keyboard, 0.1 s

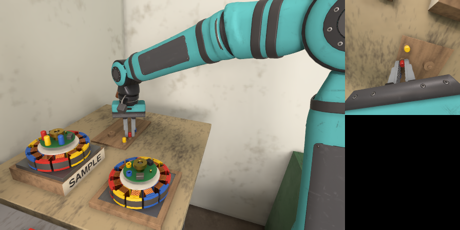R -134 377 644, 0 100 0, -98 0 -19, 12. Base. Camera 408, 3 42 91, 100 -6 0

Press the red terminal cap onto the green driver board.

> x12
